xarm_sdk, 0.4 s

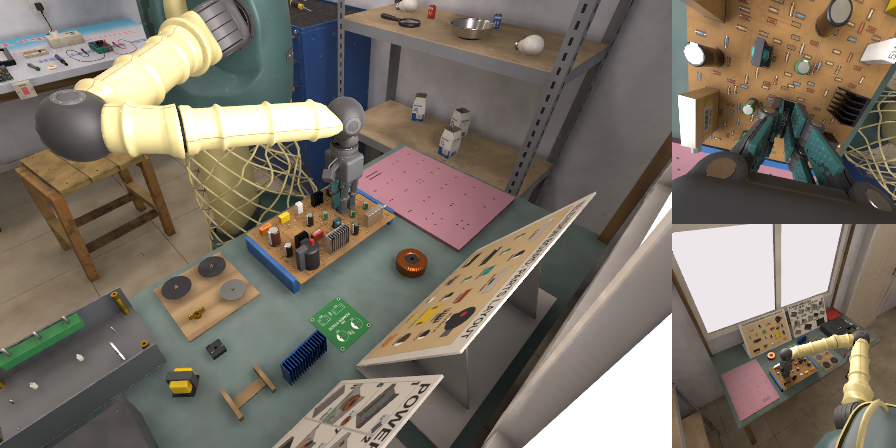R 491 -476 46, 0 0 -100, -84 54 0, 13. Base. Camera 644 -1177 629, -18 71 -68, 97 24 0
arm.set_servo_cartesian([491.3, -475.8, 45.7, -180.0, 0.0, -123.0])
arm.set_gripper_position(99)
base.move(0.0, 0.0, 0.0)

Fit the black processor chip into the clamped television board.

arm.set_servo_cartesian([490.9, -475.4, 43.3, -180.4, 0.2, -123.0])
arm.set_gripper_position(207)
base.move(0.0, 0.2, 0.0)
